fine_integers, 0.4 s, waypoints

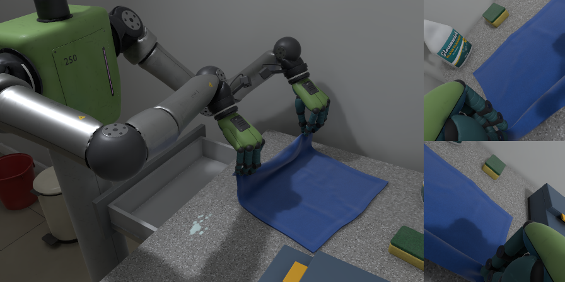R 511 45 996, 0 -1 -100, 93 -36 1, 0, tips 14 42 125, 23 45 124, 3 53 126, -13 47 122, -27 49 110. L 598 269 994, -2 5 -100, -89 45 4, 0, tips 17 -39 125, 24 -52 126, 4 -49 125, -12 -47 122, -28 -49 109. Camera 772 -654 1536, -39 76 -53, 90 43 -5
51053,4536,99622,25803,17732,-40,0,1385,4193,12452,2255,4529,12395,298,5338,12632,-1256,4700,12207,-2710,4935,10953,59762,26851,99392,-16373,26731,775,0,1659,-3881,12546,2383,-5247,12631,436,-4902,12533,-1249,-4690,12187,-2798,-4871,10876

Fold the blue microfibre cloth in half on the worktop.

51071,4535,99634,25795,17736,-6,0,1766,6526,11434,2011,3766,12089,431,4438,12198,-1252,4764,12197,-2717,5018,10950,59823,26822,99492,-16332,26709,715,25,1789,-6464,11475,1995,-3743,11992,475,-4280,12201,-1249,-4684,12188,-2785,-4859,10870
